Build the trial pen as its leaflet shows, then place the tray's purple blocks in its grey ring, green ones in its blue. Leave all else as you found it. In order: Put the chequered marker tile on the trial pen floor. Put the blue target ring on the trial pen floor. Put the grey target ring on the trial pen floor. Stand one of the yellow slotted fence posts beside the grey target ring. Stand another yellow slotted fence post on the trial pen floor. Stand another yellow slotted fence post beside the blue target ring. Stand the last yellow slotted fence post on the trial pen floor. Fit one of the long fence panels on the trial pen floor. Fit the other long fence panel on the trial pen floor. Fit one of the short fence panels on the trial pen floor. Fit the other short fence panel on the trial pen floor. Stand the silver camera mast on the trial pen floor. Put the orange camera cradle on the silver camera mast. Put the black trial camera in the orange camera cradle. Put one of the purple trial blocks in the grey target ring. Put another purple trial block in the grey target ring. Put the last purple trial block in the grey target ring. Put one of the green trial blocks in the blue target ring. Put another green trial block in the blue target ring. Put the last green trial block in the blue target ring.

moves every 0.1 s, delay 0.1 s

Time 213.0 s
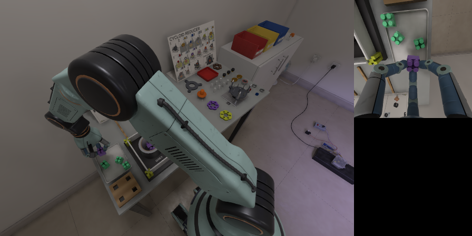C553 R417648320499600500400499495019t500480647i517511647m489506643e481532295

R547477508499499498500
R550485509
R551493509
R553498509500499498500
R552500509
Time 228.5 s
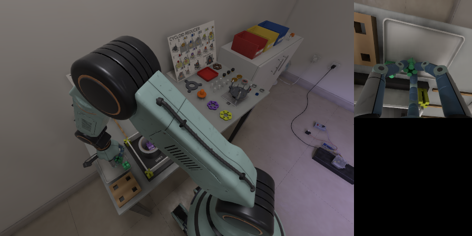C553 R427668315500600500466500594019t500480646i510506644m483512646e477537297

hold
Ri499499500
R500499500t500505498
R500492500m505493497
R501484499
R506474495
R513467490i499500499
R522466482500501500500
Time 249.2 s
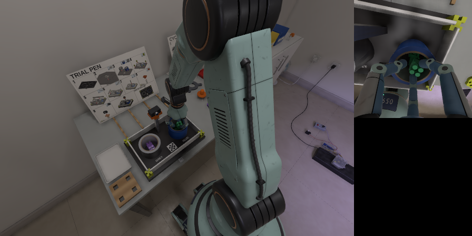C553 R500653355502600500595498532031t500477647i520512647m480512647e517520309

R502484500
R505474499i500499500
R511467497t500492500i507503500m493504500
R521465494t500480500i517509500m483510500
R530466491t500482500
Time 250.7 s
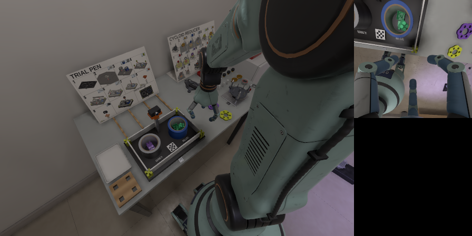C553 R526624348501600500595499532070t500457647i537521647m463521647e531507281

R500500500
hold
hold
hold
hold
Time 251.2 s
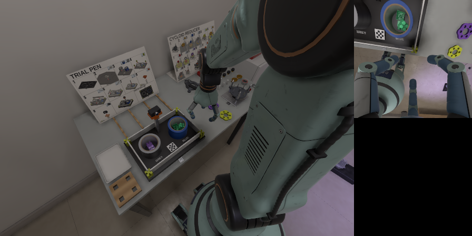C553 R526624348502600500595498532070t500457647i537521647m463521647e531507281

hold
hold
hold
hold
hold
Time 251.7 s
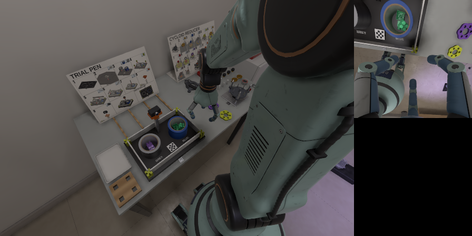C553 R526624348502600500595498532070t500457647i537521647m463521647e531507281

done
